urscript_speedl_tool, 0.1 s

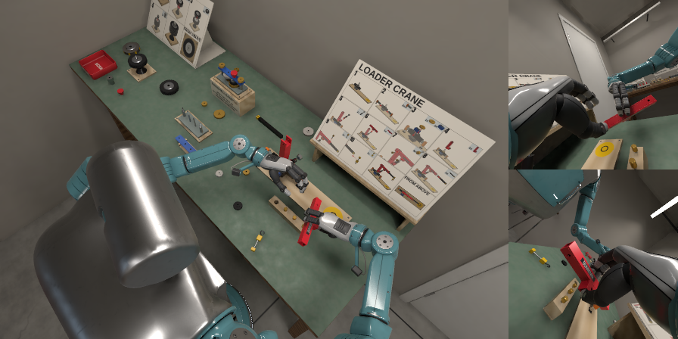R 181 923 375, -39 82 42, -73 -56 40, 32, tips 15 24 124, 23 71 125, 6 71 125. L 126 878 465, 53 60 -60, -69 71 10, 41, tips 15 -19 124, 23 -74 125, 6 -74 125. Base. Camera 1043, 0 85 52, 100 0 0

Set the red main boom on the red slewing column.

speedl(in_tool([-0.036, 0.075, 0.017, -0.41, 0.17, -0.12]), a=5) # right
rq_move(209) # right
set_thumb([0.000, 0.000, 0.000]) # right
set_index([0.000, 0.000, 0.000]) # right
set_middle([0.000, 0.000, 0.000]) # right
speedl(in_tool([0.004, -0.001, 0.007, 0.00, 0.00, 0.00]), a=5) # left
rq_move(147) # left
set_thumb([0.000, 0.000, 0.000]) # left
set_index([0.000, 0.000, 0.000]) # left
set_middle([0.000, -0.016, -0.003]) # left
set_base([0.000, 0.000, 0.00])
